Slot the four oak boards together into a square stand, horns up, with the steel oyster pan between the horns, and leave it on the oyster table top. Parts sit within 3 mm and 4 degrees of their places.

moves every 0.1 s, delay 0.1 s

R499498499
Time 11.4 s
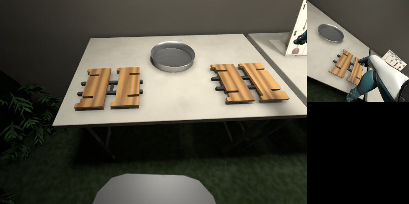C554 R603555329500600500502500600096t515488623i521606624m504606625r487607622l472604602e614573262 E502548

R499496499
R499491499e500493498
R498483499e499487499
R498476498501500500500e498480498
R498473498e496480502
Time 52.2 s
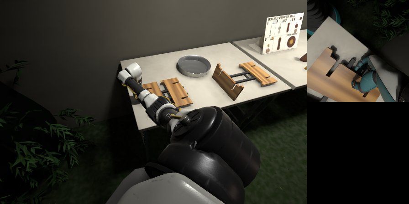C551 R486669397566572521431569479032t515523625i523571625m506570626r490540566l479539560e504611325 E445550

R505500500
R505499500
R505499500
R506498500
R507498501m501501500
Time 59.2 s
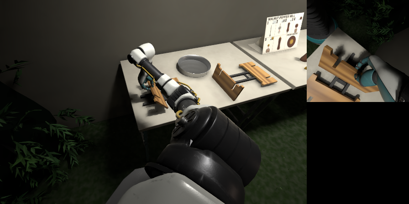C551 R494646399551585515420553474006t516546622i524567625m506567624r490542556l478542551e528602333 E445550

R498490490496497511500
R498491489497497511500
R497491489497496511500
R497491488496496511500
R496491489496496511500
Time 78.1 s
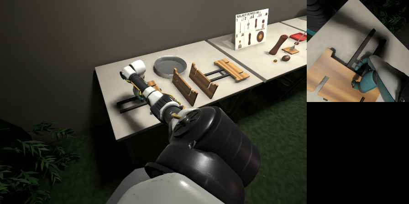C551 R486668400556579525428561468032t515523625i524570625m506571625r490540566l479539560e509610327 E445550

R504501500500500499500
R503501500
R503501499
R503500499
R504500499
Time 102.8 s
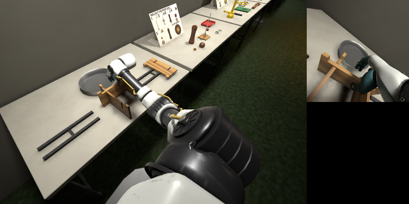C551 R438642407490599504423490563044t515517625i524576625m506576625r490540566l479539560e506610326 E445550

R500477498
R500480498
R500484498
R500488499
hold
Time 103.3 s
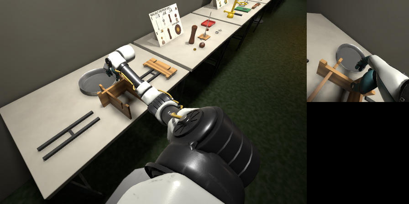C551 R438633407490599504423490563044t515517625i524576625m506576625r490540566l479539560e506608328 E445550

R501496498
hold
hold
hold
R500498499 B500497501
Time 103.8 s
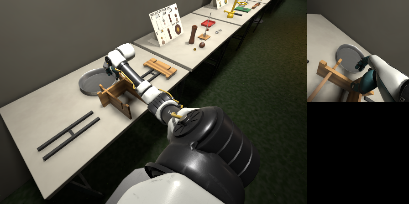C551 R438633407490599504423490563044t515517625i524576625m506576625r490540566l479539560e507608328 E445550

B500492504
B500484507
B501477511
B501469514
B501463516
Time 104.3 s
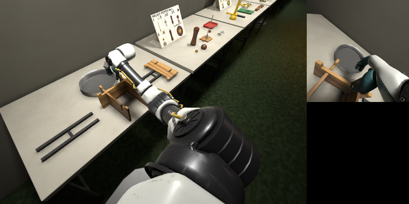C551 R438633408490599504423490563044t515517625i524576625m506576625r490540566l479539560e507608330 E445550

B501458519
B502455521
B502451522
B501449523
B501448524
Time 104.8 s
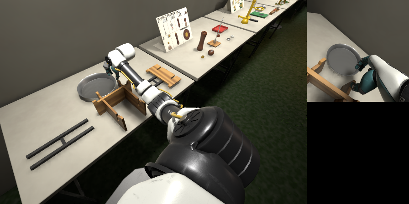C551 R438633407490599504423490563044t515517625i524576625m506576625r490540566l479539560e506608328 E445550

B502447525
B502447524
B502450522
B502453521
B501458519
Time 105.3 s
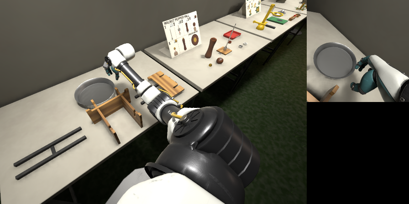C551 R437633407490599504423490563044t515517625i524576625m506576625r490540566l479539560e505608325 E445550

B501462518
B501468515
B501475511
B500482508
B500490505
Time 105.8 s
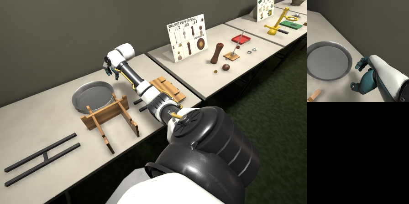C551 R437633406490599504423490563044t515517625i524576625m506576625r490540566l479539560e505608327 E445550

hold
hold
hold
hold
hold
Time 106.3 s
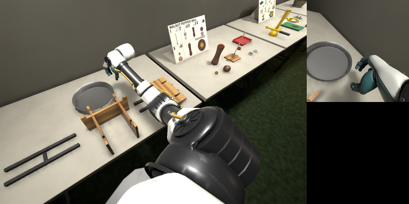C551 R438632407490599504423490563044t515517625i524576625m506576625r490540566l479539560e507608329 E445550

hold
hold
hold
hold
hold
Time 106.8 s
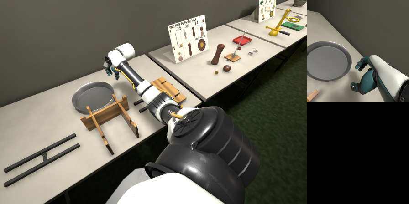C551 R438633407490599504423490563044t515517625i524576625m506576625r490540566l479539560e506608328 E445550

hold
R505498498499498499500t500506499i500495500m500496500
R510498498499496498500
R516498498498493496500t500505500m500496500
R520499497497491494500t500504500l500500499
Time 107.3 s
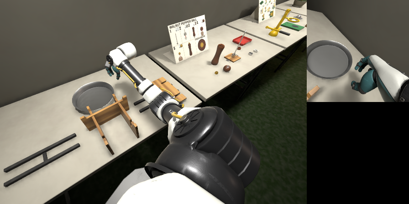C551 R441633407493600502420493559034t515523624i524571625m506573625r490540566l479539560e509607330 E445550

R524500497496489493500t501515497i499493499m500493498r500501498l500500498
R526501496496488493500t500505499i499497500m500497500r501500500l500500499
R527501497497487492500t500496501i500501501m500500501r500500501l500500501
R527502497497487492500t499491502i500504501r500500501
R526503497497487492500
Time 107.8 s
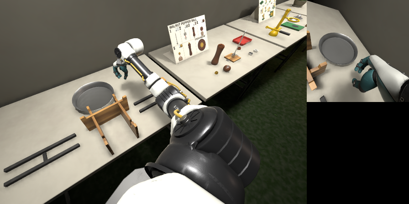C551 R454634406506600496409507542030t515525624i523570626m506570625r490540566l479539560e515603334 E445550

R526504497497488492500m500501500
R525504497497488492500
R525504497498487492500
R524504497499487493500
R525504498499487493500
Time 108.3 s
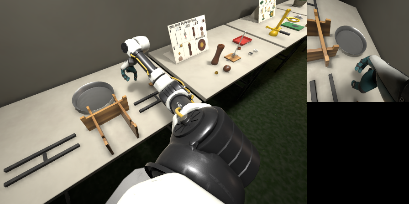C551 R468637405521598496404521519033t515523625i523571626m506571625r490540566l479539560e518599336 E445550

R525505498499488493500
R525505498499487492500
R524505497500487493500
R524504497500487493500
R524505497500487493500
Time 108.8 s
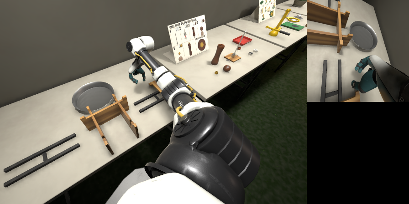C551 R479640405532595500405532500033t515523625i523571626m506571625r490540566l479539560e520598337 E445550

R524506498500487493500
R524507498501486494500
R525507498502486494500
R525508497502484493500
R526509497502483493500
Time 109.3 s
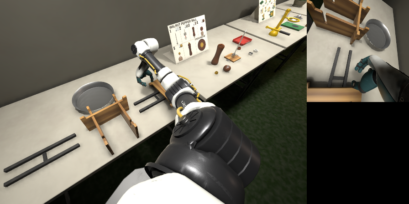C551 R491644405541591511412542478033t515523625i523571626m506571625r490540566l479539560e524598337 E445550

R525510496502483493500
R525510497503484493500
R523511497503484493500
R521513498503486494500
R518514499503488494500
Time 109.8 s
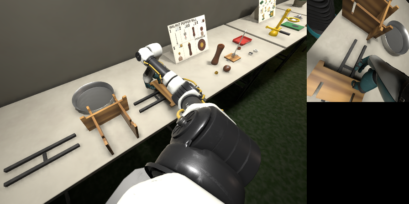C551 R503651405546585527426553458033t515523625i523571626m506571625r490540566l479539560e531600334 E445550

R516516499503491495500
R512519500503494496500
R510523502503497496500
R507525503502499497500
R505525503502500497500
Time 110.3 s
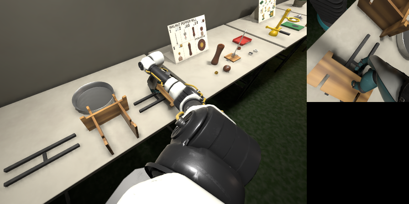C551 R509661407549580535435560454033t515523625i523571626m506571625r490540566l479539560e530604332 E445550

R504520501
R503515500
R503506500
hold
hold
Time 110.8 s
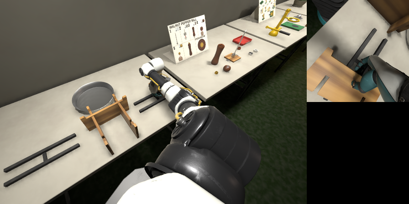C551 R511668408550579536436562455033t515523625i523571626m506571625r490540566l479539560e526606331 E445550

hold
R501499499
R503500500500501501500
R504500500
R504500501
R503500500
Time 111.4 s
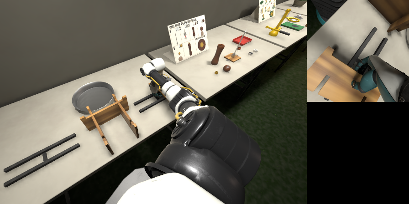C551 R512669409550579535435561455033t515523625i523571626m506571625r490540566l479539560e527605331 E445550

R503500500501500499500
R502499499502500497500
R502499499503500496500
R501498499503500496500
R502498499503500495500
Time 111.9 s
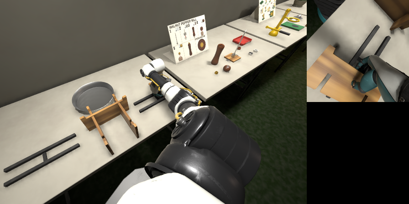C551 R513670409553576537437565457033t515523625i523571626m506571625r490540566l479539560e526606331 E445550

R501498500503500496500
R502499500502500497500
R503499501
R504499501501500499500
hold
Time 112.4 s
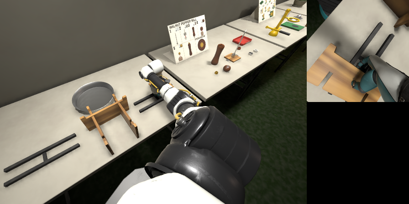C551 R515670411556573539440569459033t515523625i523571626m506570625r490540566l479539560e525607330 E445550

R502498499
R501498499i501499499
hold
hold
R499496498i500498500m500501500
R499495498
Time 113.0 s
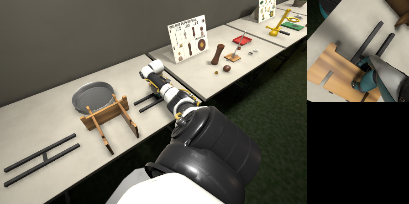C551 R515669411557572540441569459033t515523625i524571625m506571625r490540566l479539560e525607330 E445550

R499492498500499499500
R499490498
R499488498
R500488498i499499500
R501487499
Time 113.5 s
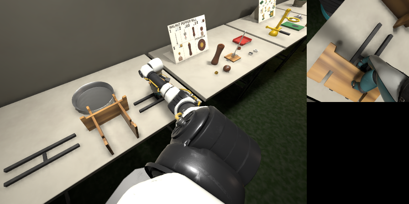C551 R515666411557572540442570459033t515523625i524571625m506571625r490540566l479539560e526606330 E445550

R502487499
R502487500
R502487500
R502487501
R503487500i500498500m500499500
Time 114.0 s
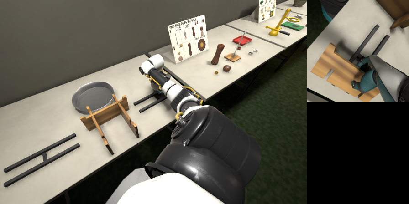C551 R516660411557572540442570459033t515523625i523571625m506571625r490540566l479539560e529605331 E445550

R504488500
R504488501
R504488502
R504489501
R505490501
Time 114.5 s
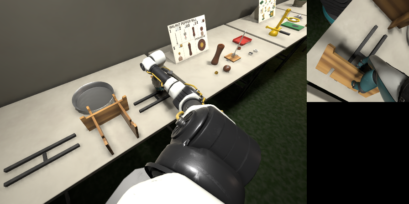C551 R518656413557572540441570458033t515523625i524570626m506571625r490540566l479539560e531603333 E445550

R505491501
R504491501
R502493500i500499499
hold
hold
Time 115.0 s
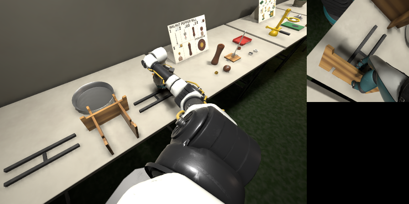C551 R519653413557572540441570458033t515523625i524570625m506571625r490540566l479539560e532601334 E445550

hold
Rt500506500i500501500m500495500
hold
Rm499500500
R501498499t500505500i500501501m500502500
Rt500504500
Rt500504500i500501500
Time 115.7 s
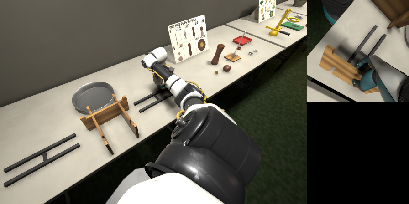C551 R519653414557572540441570458026t515530625i524572626m506571626r490540566l479539560e532601334 E445550

Rt500504500
Rt500504500
Rt500504500
Rt500504500
Rt500504500
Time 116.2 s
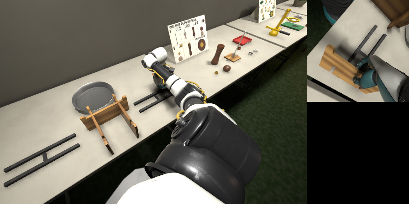C551 R519653414557572540441570458020t515537625i524573625m507572626r490540566l479539560e532601334 E445550

Rt500504500
Rt500504500
Rt500502499m500498499
Rt501509496i499495499m500493498r500500499l500500499
Rt502522489i499488497m499486495r500500497l501500497
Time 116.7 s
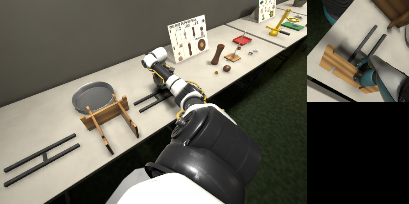C551 R519653414557572540441570458013t516543623i523572625m507570625r490540566l479539560e532601334 E445550

Rt504532481i498481495m499480492
Rt505532480i498482495m499480491r500500497l501501497
Rr500500497l501500497
hold
Rr500500497l500500498
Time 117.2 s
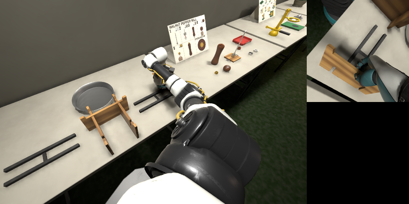C551 R519654414557572540441570458006t516547622i523568625m507568625r490540561l480539555e532601334 E445550

Rl500500498
Rr500501497l500500498
R499497498
R499493498498500501500r500501498l500501499
R499489498497499503500
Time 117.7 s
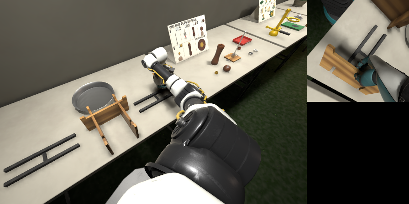C551 R519653413556573539441568457006t516547622i523568625m507568625r490541558l479540552e532601334 E445550

R499484499495499505500
R499482498494499507500t504530481i499482494r500501499l500501499
R497481499494501509500
R495482499494503509500
R491483500495506509500r499501499l500501499
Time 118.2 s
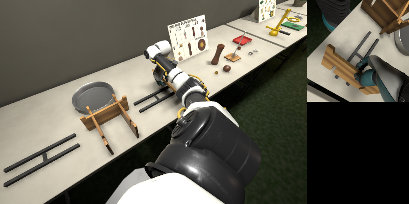C551 R517647413547582532433557452006t517547622i524568625m507567625r490542557l478541551e533595337 E445550

R489485500495508509500
R488486500495509509500
R487487500495510509500
R487486499495510509500
R487486498496511509500
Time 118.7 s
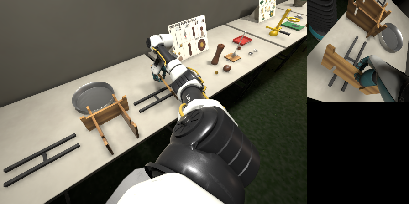C551 R511641414538591517419541459006t517547622i524568625m507567625r490542556l478542551e528589341 E445550

R488484497496510508500
R490484496497510508500
R489483496497509508500
R489483495498510508500
R488482495498511509500
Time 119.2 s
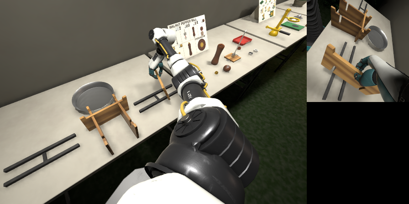C551 R504635413526596507408527472006t517547622i524568625m507567625r490542556l478542551e530586342 E445550

R489481494499511508500
R489481494499511508500
R489482494499511508500
R489483493500511508500
R488483493500511508500
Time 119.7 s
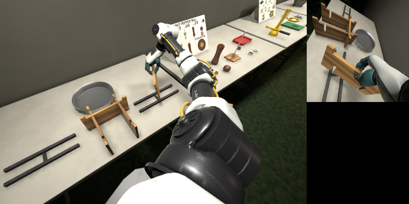C551 R498627411514599501402514490006t517547622i524568625m507567625r490542556l478542551e541583341 E445550

R486484492500512507500
R484484492500512507500
R481485491500512507500
R478484490501512507500
R475485488501513507500
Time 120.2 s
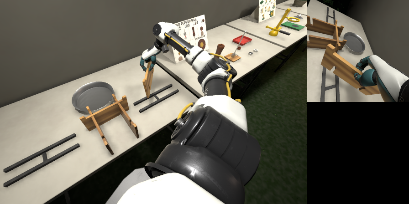C551 R489621408503600499401503510006t517547622i524568625m507567625r490542556l478542551e553575339 E445550

R473485486501513506500
R471486485501513506500t502530481m499482492r500501500
R469487484502512506500
R468490485502511505500
R468492485501510504500
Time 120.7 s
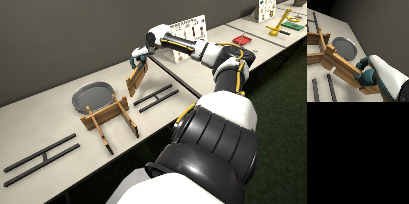C551 R475615401494600502405493530006t516547622i524568625m507567625r490543556l478542550e559566339 E445550

R468494487501509503500
R469495488501508502500
R468497488501507502500
R467498488501507501500
R466498488501506501500
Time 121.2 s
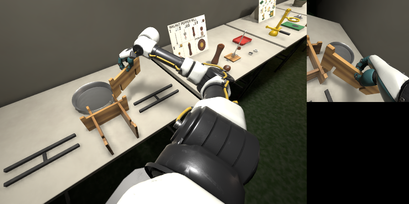C551 R458614395490599505411489544005t516547622i524568625m507567625r490543556l478542550e547590336 E445550

R466498488501505501500
R470498489501504501500
R474498490501503500500
R480498492501502500500
R484497494500502500500
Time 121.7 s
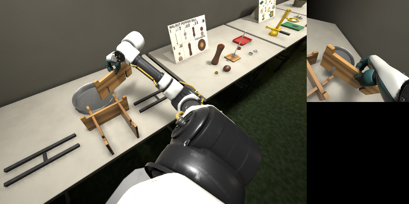C551 R446615392490599506413488549005t516547622i524568625m507567625r490543556l478542550e527605332 E445550

R491497496
hold
hold
hold
B500502499
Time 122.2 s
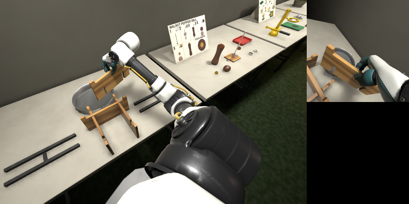C551 R443615391490599506414488550005t516547622i524568625m507567625r490543556l478542550e522607331 E445550

B499508495
B498517489
B496527484
B495537478
B494545474
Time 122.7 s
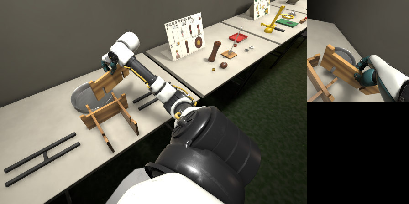C551 R443615390490599506414488550005t516547622i524568625m507567625r490543556l478542550e521607328 E445550

B494552469
B494557466
B493562463
B493565461
B493566460
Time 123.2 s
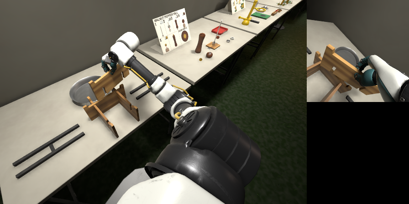C551 R443614390490599506414488550005t516547622i524568625m507567625r490543556l478542550e522607330 E445550

B493566460
Rt503529482i497482494 B493565462
B493563463
B493558465
B494552469
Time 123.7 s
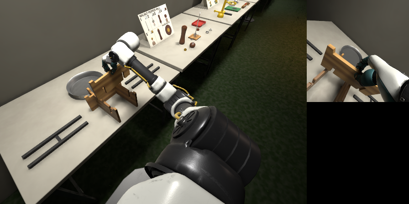C551 R443614391490599506414488550005t516547622i523568624m507567625r490543556l478542550e523607331 E445550

B495545473
B495538477
B496528483
B497519488
B499510494
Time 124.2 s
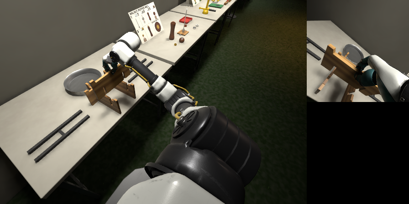C551 R444614392490599506414488550005t516547622i523568624m507567625r490543556l478542550e524607332 E445550

hold
hold
R499498499
hold
hold
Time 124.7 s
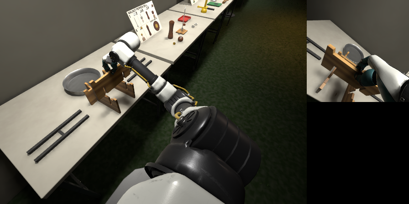C551 R443615391490599506414488550005t516547622i523568624m507567625r490543556l478542550e522607330 E445550

hold
hold
hold
R504500501499499500500
R507502502499498500500
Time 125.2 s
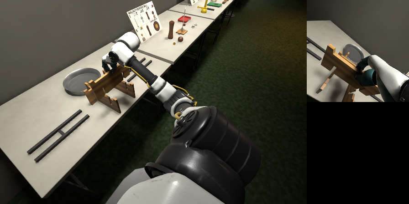C551 R444615391490599505414488549005t516547622i523568624m507567624r490543556l478542550e523607331 E445550

R508504502499498500500
R507504502499498500500
R504505501
R502505500
R500506499
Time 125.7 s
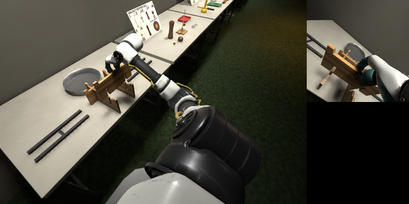C551 R446618393490599503413489547005t516547622i523568624m507567624r490543556l478542550e526605331 E445550

R500507499
R501508499
R501507498
R501504498
R500500498
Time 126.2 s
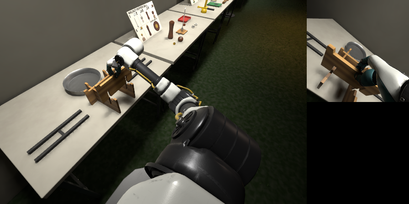C551 R446623393490599503413490547005t516547622i523568624m507567624r490543556l478542550e527607330 E445550

hold
Rt502529483
hold
R500498498500499500500
R499499498
R499500499
